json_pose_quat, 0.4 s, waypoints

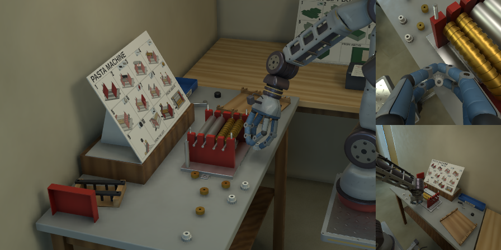R 659 53 68, 23 42 -88, 83 -56 -5, 0, tips 18 -6 146, 18 4 146, -18 16 146, -18 -15 146. Base. Camera 255 1614 976, 33 -82 -46, -94 -35 -5
{"arm": {"position": [0.659, 0.053, 0.068], "rotation": [0.139, -0.858, -0.449, -0.205], "gripper": 0.000, "thumb": [0.018, -0.006, 0.146], "index": [0.018, 0.004, 0.146], "middle": [-0.018, 0.016, 0.146], "ring": [-0.018, -0.015, 0.146]}, "base": [0.000, 0.000, 0.000]}

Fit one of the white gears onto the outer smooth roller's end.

{"arm": {"position": [0.673, 0.039, 0.130], "rotation": [0.223, -0.900, -0.330, -0.179], "thumb": [0.018, 0.014, 0.134], "index": [0.018, -0.026, 0.126], "middle": [-0.018, -0.013, 0.131], "ring": [-0.018, 0.014, 0.130]}}
